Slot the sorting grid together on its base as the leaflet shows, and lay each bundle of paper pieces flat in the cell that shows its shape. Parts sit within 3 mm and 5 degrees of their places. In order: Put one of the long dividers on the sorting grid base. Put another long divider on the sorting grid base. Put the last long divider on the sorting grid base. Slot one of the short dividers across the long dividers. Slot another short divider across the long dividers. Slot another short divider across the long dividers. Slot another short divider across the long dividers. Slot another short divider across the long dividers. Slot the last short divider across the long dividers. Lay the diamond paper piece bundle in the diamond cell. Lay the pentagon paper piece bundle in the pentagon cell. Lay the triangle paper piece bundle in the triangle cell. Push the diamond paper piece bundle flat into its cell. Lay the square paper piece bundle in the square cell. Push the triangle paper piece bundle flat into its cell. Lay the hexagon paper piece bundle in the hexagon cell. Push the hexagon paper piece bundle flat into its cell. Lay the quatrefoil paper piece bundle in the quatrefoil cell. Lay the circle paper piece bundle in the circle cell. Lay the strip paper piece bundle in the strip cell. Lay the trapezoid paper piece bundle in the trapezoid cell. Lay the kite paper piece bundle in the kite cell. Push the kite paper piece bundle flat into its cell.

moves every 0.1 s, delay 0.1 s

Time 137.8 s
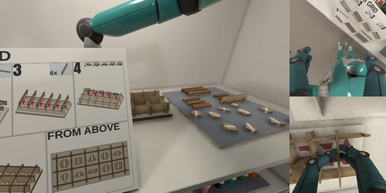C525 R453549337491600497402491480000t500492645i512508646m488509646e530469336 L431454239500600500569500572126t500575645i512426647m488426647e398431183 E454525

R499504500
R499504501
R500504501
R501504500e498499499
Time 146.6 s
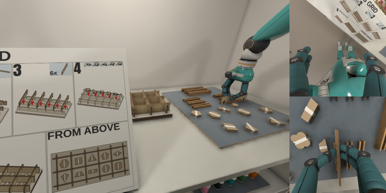C525 R607556367498600507474493596005t500489646i512510647m488511646e610446309 L431454239500600500569500572126t500575645i512426647m488426647e398431182 E454525

Rt500499499m500496500
Rt500507497i500494497m500497498
Rt500517493i500487494m500492495
Rt500524487i500482491m500486492
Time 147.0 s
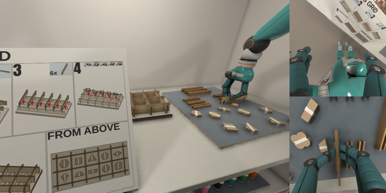C525 R607556367498600507474493596002t500490645i512509647m488509646e610445309 L431454239500600500569500572126t500575645i512426647m488426647e398431182 E454525

R500499500t500524487i500480490m500483492
R500494500m500483492
R500489500t500522488
R500484500e508497488
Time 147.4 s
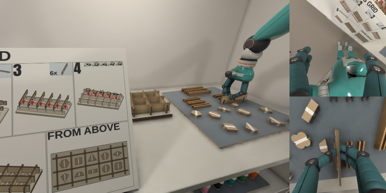C525 R607555367498600507474493596000t500492645i512509647m488509646e611445308 L431454239500600500569500572126t500575645i512426647m488426647e398431182 E454525

R500480500
R500475499
R497471499500499500500
R484475497500496500500
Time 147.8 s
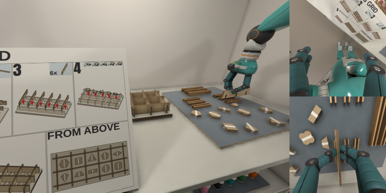C525 R607546366498600507474492596000t500492645i512509647m488509646e614443303 L431454239500600500569500572126t500575645i512426647m488426647e398431183 E454525

R469483494500493500500
R458492492500489500500
R451498489500487500500
R448500489500487501500
